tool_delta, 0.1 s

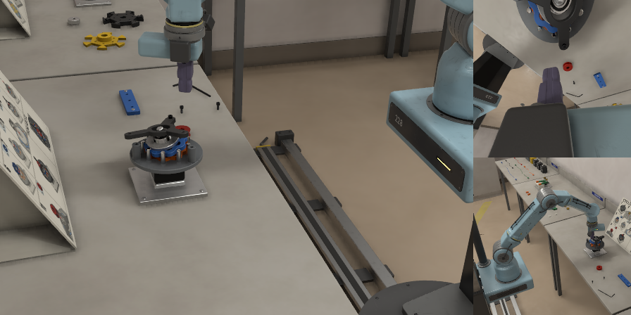R -77 575 1267, 0 100 0, -99 0 16, 0. Base. Camera 743, 1 49 87, 100 -2 0

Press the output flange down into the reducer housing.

R506500501500500516501 B500500500
